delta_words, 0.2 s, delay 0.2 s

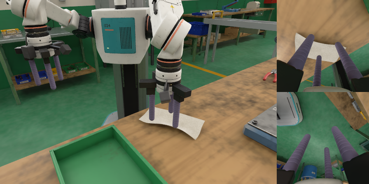R -312 252 581, 0 100 0, 54 0 -84, 70. L 75 326 459, 0 100 0, -100 0 -1, 69. Camera 1198, -1 46 89, 100 3 0

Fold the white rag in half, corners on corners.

R right 0 L down 15
